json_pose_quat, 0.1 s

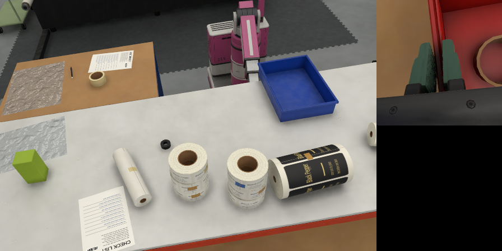R 700 -184 166, 58 -48 -66, -63 -77 0, 12. Camera 2072 -584 1772, -68 2 -73, 13 99 -10
{"arm": {"position": [0.700, -0.184, 0.166], "rotation": [0.141, 0.858, -0.306, 0.388], "gripper": 0.012}}

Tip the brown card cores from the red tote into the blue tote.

{"arm": {"position": [0.648, -0.204, 0.185], "rotation": [0.168, 0.838, -0.352, 0.381], "gripper": 0.000}}
